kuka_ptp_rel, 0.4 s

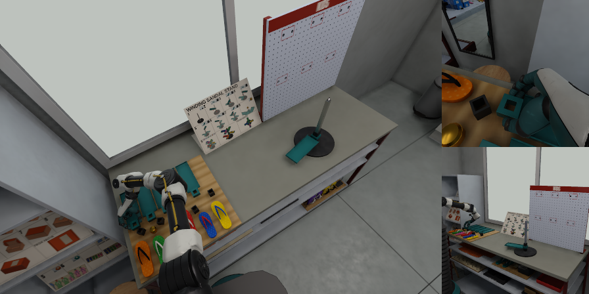R joints -11 74 60 135 -66 -51, 306 -566 27, -8 52 -85, 98 17 1, 41, tips 15 18 125, 24 72 126, 7 75 126, -10 40 66, -21 39 60. Torso joints 330. Base. Camera -109 -75 1025, -10 -60 -79, -94 32 -12

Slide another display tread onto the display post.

PTP_REL {A1 -2.36, A2 2.15, A3 1.27, A4 2.95, A5 1.37, A6 -0.39}
GRIP(36.5)
SET_middle({middle_x -0.6, middle_y -3.1, middle_z 0.6})
